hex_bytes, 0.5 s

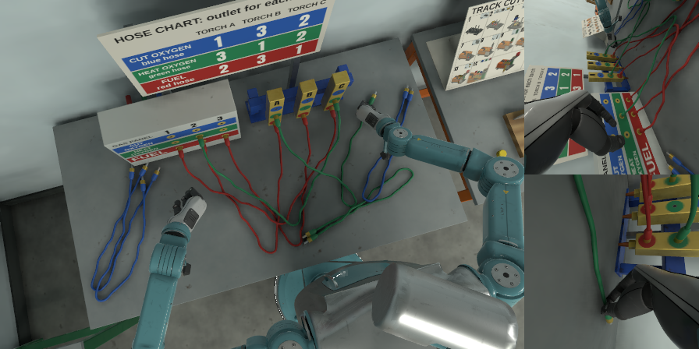R 371 1260 477, 29 71 64, -89 -5 46, 0, tips 14 39 125, 16 55 127, 7 44 66. L -202 1018 130, -44 77 46, -72 0 -69, 10, tips 15 -29 124, 15 -64 126, 7 -43 74. Base. Camera 1274, 0 98 19, 100 0 0

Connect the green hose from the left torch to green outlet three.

63E79355668C81E66CFF07D87318857CD8C889980180E7CD800800800800800800E48800800800800800800800800800800800800
